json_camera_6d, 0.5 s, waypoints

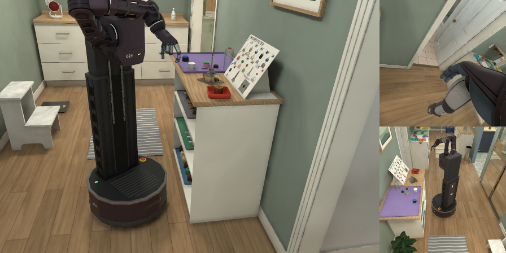R -82 -287 1252, -5 88 47, 85 28 -44, 59, tips 12 3 105, 20 75 106, 5 75 105, -8 34 55, -18 33 50. Base. Camera 1463, 5 -88 -46
{"arm": {"position": [-0.082, -0.287, 1.252], "rotation": [0.521, -0.379, 0.765, 0.852, 0.282, -0.441], "gripper": 0.059, "thumb": [0.012, 0.003, 0.105], "index": [0.020, 0.075, 0.106], "middle": [0.005, 0.075, 0.105], "ring": [-0.008, 0.034, 0.055], "little": [-0.018, 0.033, 0.050]}, "base": [0.000, 0.000, 0.000]}

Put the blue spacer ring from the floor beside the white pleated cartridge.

{"arm": {"position": [-0.082, -0.287, 1.253], "rotation": [0.521, -0.378, 0.765, 0.852, 0.281, -0.442], "gripper": 0.059, "thumb": [0.013, 0.003, 0.105], "index": [0.020, 0.075, 0.106], "middle": [0.005, 0.075, 0.105], "ring": [-0.009, 0.034, 0.055], "little": [-0.017, 0.033, 0.049]}, "base": [0.018, -0.055, -0.272]}
